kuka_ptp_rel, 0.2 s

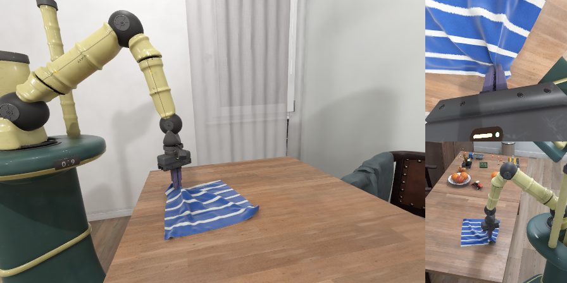R joints -47 49 -2 118 10 13 48, 357 302 48, 0 1 -100, -20 -98 -1, 3. Torso joints 680. Camera 847 -144 339, -57 80 -21, 82 57 -5

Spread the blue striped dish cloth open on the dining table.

PTP_REL {A1 -0.39, A2 -2.66, A3 -0.59, A4 0.42, A5 -0.12, A6 2.28, A7 0.11}
GRIP(2.0)
